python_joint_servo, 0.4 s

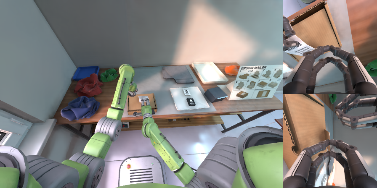R joints -34 -43 45 94 114 45 -134, 518 -58 122, 96 3 -28, 28 1 96, 0, tips 18 -5 145, 18 6 146, -18 5 145, -18 -5 145. L joints -18 12 51 56 52 -139 -43, 585 36 142, 17 -4 -99, 40 92 3, 0, tips 18 4 146, 18 -6 146, -18 -4 146, -18 6 146. Torso joints 702. Base. Head -4 52. Camera 108 -6 742, 61 -4 -79, -7 -100 0
right.servo_j([-0.590, -0.745, 0.782, 1.639, 1.992, 0.784, -2.342])
right.gripper.move(0.000)
right.move_thumb(0.018, -0.005, 0.145)
right.move_index(0.018, 0.006, 0.146)
right.move_middle(-0.018, 0.005, 0.145)
right.move_ring(-0.018, -0.005, 0.145)
left.servo_j([-0.318, 0.206, 0.885, 0.973, 0.910, -2.423, -0.749])
left.gripper.move(0.000)
left.move_thumb(0.018, 0.004, 0.146)
left.move_index(0.018, -0.006, 0.146)
left.move_middle(-0.018, -0.004, 0.146)
left.move_ring(-0.018, 0.006, 0.146)
torso.move(0.702)
base.move(0.000, 0.000, 0.000)
head.move(-0.071, 0.907)

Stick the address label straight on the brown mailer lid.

right.servo_j([-0.570, -0.767, 0.858, 1.608, 2.131, 0.853, -2.503])
right.move_thumb(0.018, 0.013, 0.134)
right.move_index(0.018, -0.022, 0.129)
right.move_middle(-0.018, -0.023, 0.127)
right.move_ring(-0.018, 0.023, 0.127)
left.servo_j([-0.345, 0.316, 0.803, 0.900, 0.952, -2.450, -0.999])
left.move_thumb(0.018, -0.017, 0.133)
left.move_index(0.018, 0.025, 0.126)
left.move_middle(-0.018, 0.026, 0.126)
left.move_ring(-0.018, -0.024, 0.127)
head.move(-0.072, 0.907)
